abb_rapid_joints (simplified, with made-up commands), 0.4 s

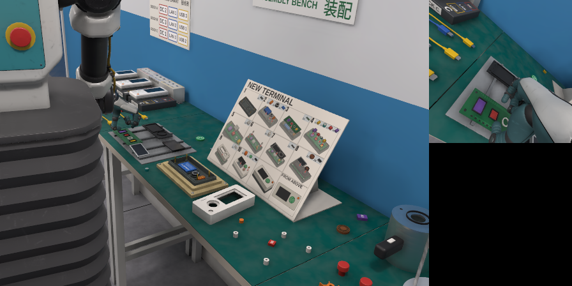R joints 24 1 56 -37 -76 88, 505 -341 33, -1 0 -100, 18 -98 0, 23, tips 16 20 110, 16 73 110, 6 43 72, -10 40 65, -21 39 58. Torso joints 458. Base. Camera -902 -44 625, 83 -39 -41, -40 -91 5
MoveAbsJ [24.0,1.0,55.7,-36.8,-75.6,87.5], v10, fine, tool0;
g_MoveTo 23.3;
Set_thumb [15.9,19.9,110.1];
Set_index [16.4,72.9,110.3];
Set_middle [6.3,43.5,72.5];
Set_ring [-9.8,40.4,64.6];
Set_little [-21.4,39.3,58.5];
Set_torso [457.8];
Set_base [0.0,0.0,0.0];

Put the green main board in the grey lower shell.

MoveAbsJ [24.3,1.0,54.3,-36.9,-74.3,88.4], v20, fine, tool0;
g_MoveTo 20.3;
Set_thumb [15.7,18.8,108.9];
Set_index [17.6,66.0,105.4];
Set_middle [6.2,44.5,73.4];
Set_ring [-9.8,40.2,64.6];
Set_little [-20.4,38.8,59.3];
Set_base [0.0,0.1,0.0];
